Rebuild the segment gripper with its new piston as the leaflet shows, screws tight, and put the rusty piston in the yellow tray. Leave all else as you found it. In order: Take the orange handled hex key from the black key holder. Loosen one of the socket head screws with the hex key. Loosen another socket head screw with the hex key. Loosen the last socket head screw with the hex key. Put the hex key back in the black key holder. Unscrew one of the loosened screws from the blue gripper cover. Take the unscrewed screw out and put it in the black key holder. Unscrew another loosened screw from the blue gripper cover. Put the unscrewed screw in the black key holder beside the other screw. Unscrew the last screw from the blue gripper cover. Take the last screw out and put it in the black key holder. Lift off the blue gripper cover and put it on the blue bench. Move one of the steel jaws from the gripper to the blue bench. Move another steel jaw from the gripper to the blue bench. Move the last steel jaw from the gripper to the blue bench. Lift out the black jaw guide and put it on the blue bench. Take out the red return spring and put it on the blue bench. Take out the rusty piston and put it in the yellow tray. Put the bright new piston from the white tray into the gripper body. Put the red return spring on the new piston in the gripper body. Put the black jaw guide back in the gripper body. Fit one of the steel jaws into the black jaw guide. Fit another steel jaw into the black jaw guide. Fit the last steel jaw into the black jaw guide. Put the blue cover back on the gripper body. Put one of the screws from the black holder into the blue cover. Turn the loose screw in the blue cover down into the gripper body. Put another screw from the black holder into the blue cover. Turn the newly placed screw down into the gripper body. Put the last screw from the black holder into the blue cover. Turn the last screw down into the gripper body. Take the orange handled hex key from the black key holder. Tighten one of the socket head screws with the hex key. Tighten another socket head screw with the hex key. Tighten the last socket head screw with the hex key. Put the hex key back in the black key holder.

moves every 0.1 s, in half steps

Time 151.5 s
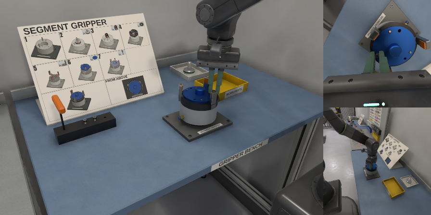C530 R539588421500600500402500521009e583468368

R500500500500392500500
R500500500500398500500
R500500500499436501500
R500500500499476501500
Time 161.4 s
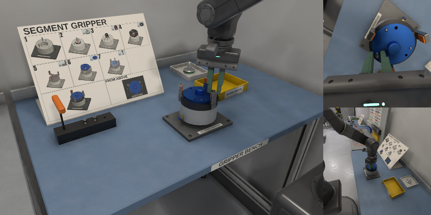C530 R539588421500600500410500543015e583468367

R500500500500608500500
R500500500500608500500
R503500500500608500500
R503498500499608501500
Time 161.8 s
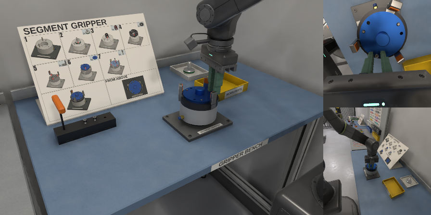C530 R539588421500600500469500595015e583468368

R501498499499610501500
R500500497500610500500
R500500497500608500500
R500498500500608500500
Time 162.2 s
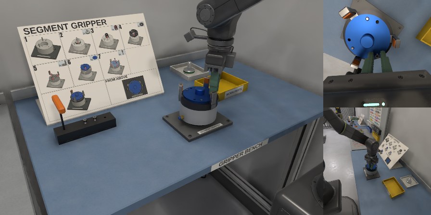C530 R539588421500600500547500588015e583468367

R500498500500608500500
R501500499500608500500
R501500499500608500500
R503498500500608500500
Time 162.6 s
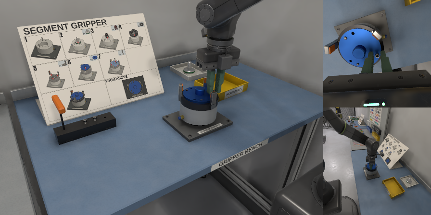C530 R539588421500600500596500527015e583468367

R503498500500608500500
R501498499500608500500
R500500500501610501500
R500500500501610501500
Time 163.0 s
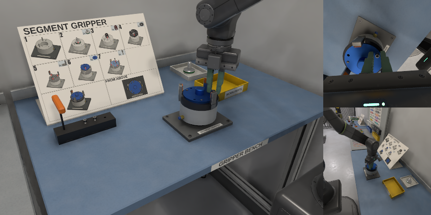C530 R539588422500600501586500448015e583468367

R501500499499608501500
R501498499499608501500
R501498499500608500500
R501500499500608500500
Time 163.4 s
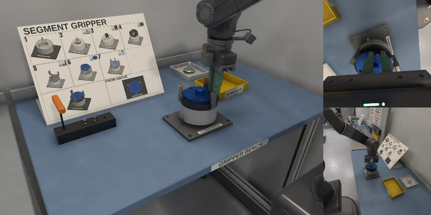C530 R539588421500600500532500405015e583468368

R503500500500608500500
R503500500500608500500
R500498500500584500500
R500498500500542500500
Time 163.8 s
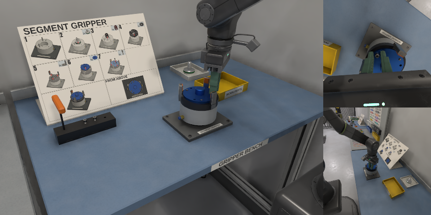C530 R539588421500600500460500409015e583468368

hold
hold
R501500499500500500484
hold
hold
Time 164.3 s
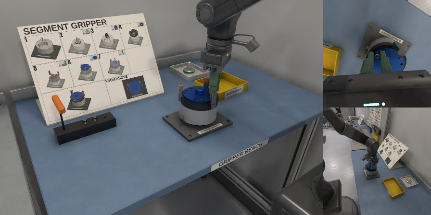C530 R539588421500600499455499411009e583468368

hold
R503498500501492501500
R501498499501454501500
R501498499501414499500
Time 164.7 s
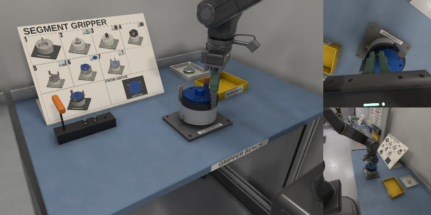C530 R539588421499600500468500405009e584468367

R501498499501396499500
R501498499500392500500
R503496500500392500500
R503496500500392500500
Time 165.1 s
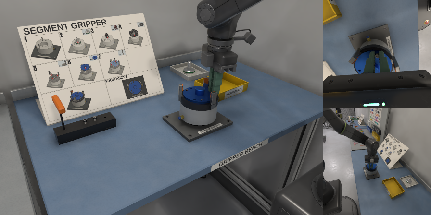C530 R539588421500600500536500407009e584468367

R500496500500392500500
R500496500500392500500
R500496500500392500500
R500496500500392500500
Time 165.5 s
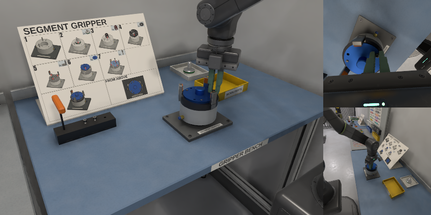C530 R539588421500600500595500470009e583468367

R500496500501390499500
R501496499500390500500
R501496499500392500500
R501496499500392500500
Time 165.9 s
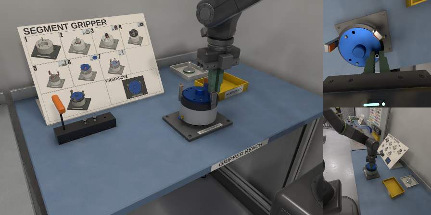C530 R539588421500600500587500548009e583468367

R501496499500392500500
R501496499500392500500
R501496499500392500500
R501496499500390500500
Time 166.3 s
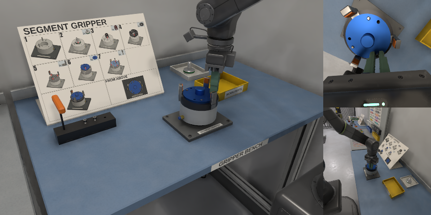C530 R539588421500600500535500594009e583468367

R501496499500390500500
R501496499501392501500
R503500500501392501500
R503500500500392500500
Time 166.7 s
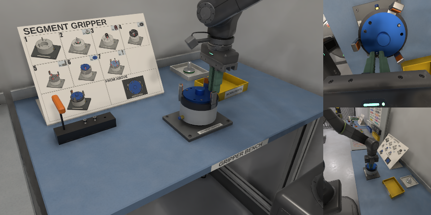C530 R539587421499600500447499585009e584468367

R501500499500392500500
R500498500500392500500
R501498499500392500500
R503498500500392500500
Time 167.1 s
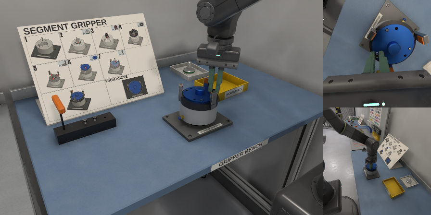C530 R539587421500600500402500521009e584468367

R503500500500392500500
R500498500500398500500
R499494499500436500500
R501486499501476499500
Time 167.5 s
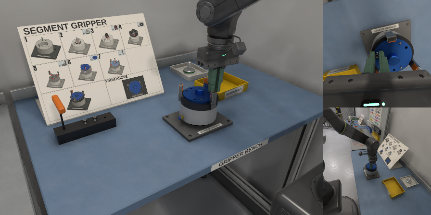C530 R539587421500600499409500458009e584468367

R501478499
R503474500
R501470501
R501470501
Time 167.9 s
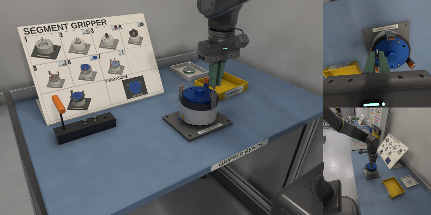C530 R539582421500600500411500454009e587467365

R501476499
R501486499
R500492500
hold
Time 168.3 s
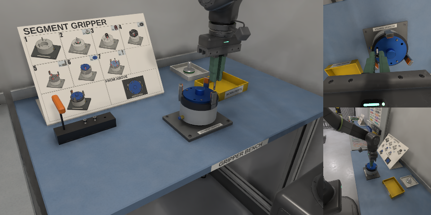C530 R539578421500600500411500454009e588467364

hold
R501500499
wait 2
R491480497500510500500
R479460496500522500500
R453456494500532500500
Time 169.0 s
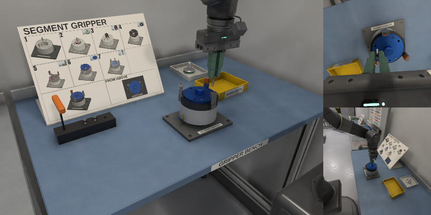C530 R537574421500600500408500461009e589466363

R428464495500538500500
R406480494500544500500
R397492493499548501500
R391504493500548503500
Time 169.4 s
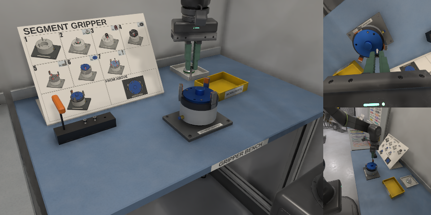C530 R518569420500600500400500492009e580469365

R392512494501548501500
R397518493500548500500
R401520491499548501500
R401526491500548503500
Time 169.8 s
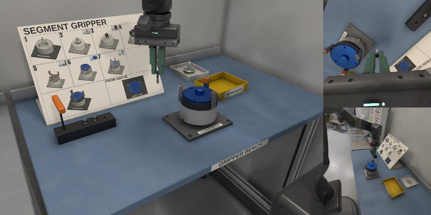C530 R498572418501600500403501523009e563475369

R402530493501548501500
R404536494501548501500
R406540494500548503500
R411548492500548503500
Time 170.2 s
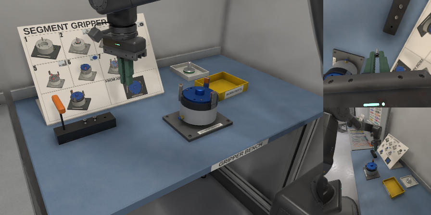C530 R474581417500600500420500560009e547486372

R416554492499548501500
R435560493500544500500
R457560495501536501500
R482548496500522503500
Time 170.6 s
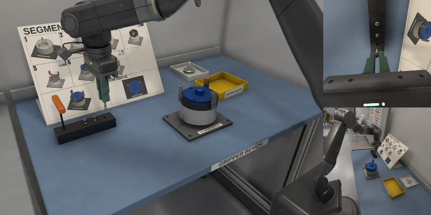C530 R459594415501600500443500582009e533498374

R497532497500510503500
R504516498
hold
R503498500
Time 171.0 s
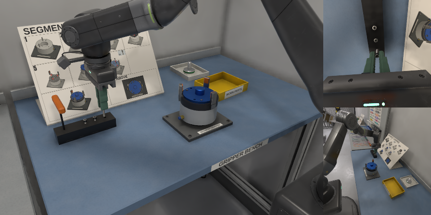C530 R458598415500600500446500584009e532499374

hold
hold
hold
R503496500
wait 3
R506496500
R508496500
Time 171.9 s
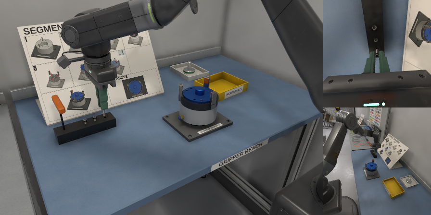C530 R458598415500600500446500584009e532499374

R506498500
R503504500
R503508500
R504510498
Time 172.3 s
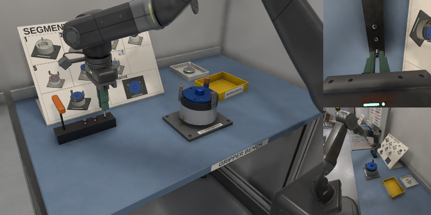C530 R459599415500600500446500584009e532499374

hold
hold
hold
R500510500
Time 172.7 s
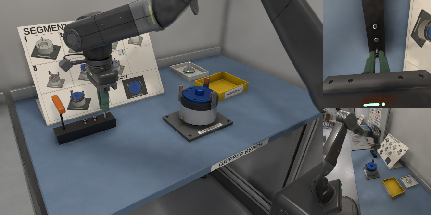C530 R459600415500600500446500584009e531499374

R500520500
R500522500
R500516500
R503508500
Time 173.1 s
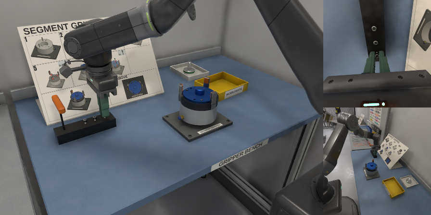C530 R459605415500600500446500584009e530502375

R503502500
hold
hold
R501498499500500500533
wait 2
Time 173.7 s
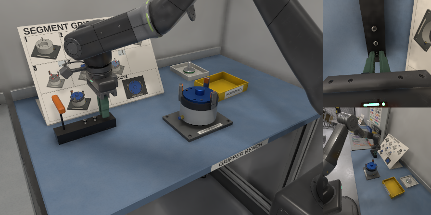C530 R459605415500600500446500584021e530502375

hold
hold
hold
R504486501500504500500
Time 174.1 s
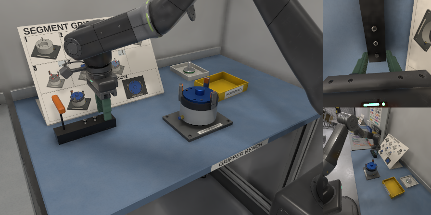C530 R459605415500600500447500585042e530502375

R508466500500508500500
R524448501500520500500
R548438502500538500500
R569436505500552500500
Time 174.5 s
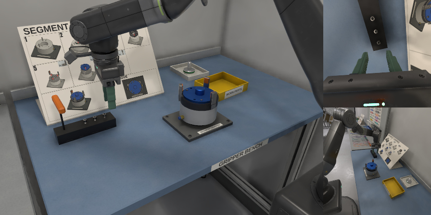C530 R465594416500600500465500594042e535495374

R586440505500558500500
R595444505500560500500
R599446506500560500500
R601450507500560500500
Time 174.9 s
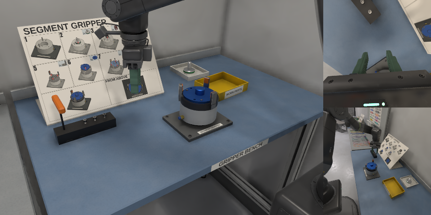C530 R485582417499600501509499600042e552482372

R603456507499560499500
R605460509499560499500
R606462507500560500500
R606466507500560500500
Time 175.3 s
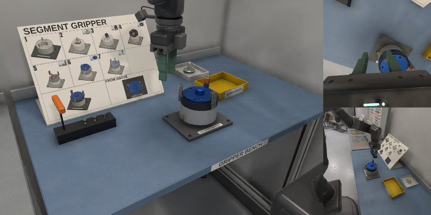C530 R505575419499600500547500588042e570473368

R608472508499560499500
R601484507499556499500
R586498505501548499500
R561514505501534499500
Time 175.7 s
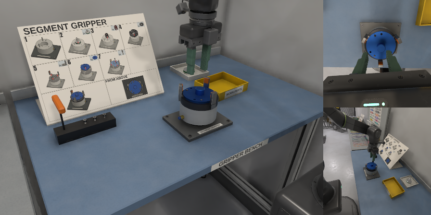C530 R527572421499600501581500559042e584468364

R530530503499520499500
R510530501499510499500
hold
hold
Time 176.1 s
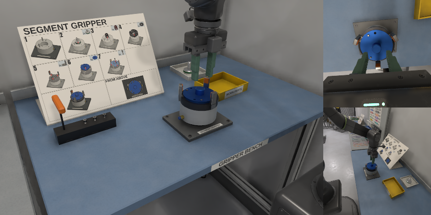C530 R529576421500600500584500554042e584468365

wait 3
R500500500
hold
hold
R501500499
hold
R501502499
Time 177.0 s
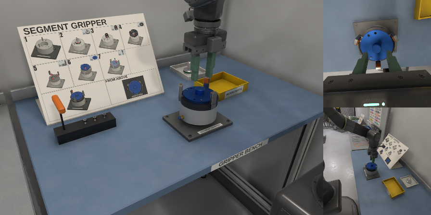C530 R529577421500600500584500554042e584468365

R501516499
R500532497
R499540499
R499538499
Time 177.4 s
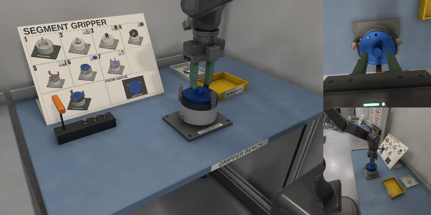C530 R529583421500600500584500554042e581469367

R500532500
R503526500
hold
R501502499
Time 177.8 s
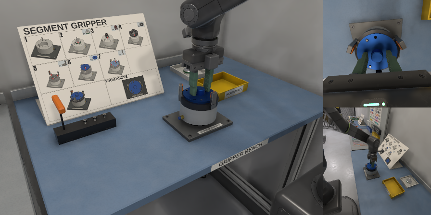C530 R529588421500600500584500554042e578470369

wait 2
R503500500500500500460
R503500500500500500460
R501500499500500500460
hold
R501498499500500500461
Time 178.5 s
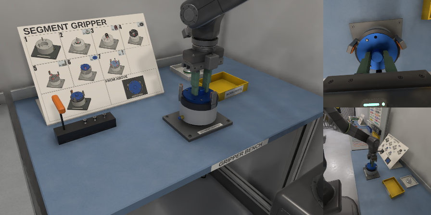C530 R529588421500600500584500554028e578470369

hold
R500496500
R501484501
R501472501
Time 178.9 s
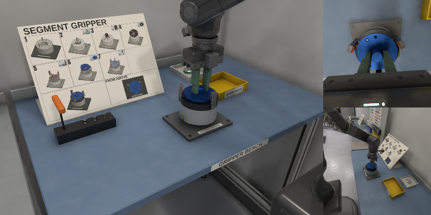C530 R529587421501600500584500554027e578470369

R501462501
R501460499
R501464499
R501470499
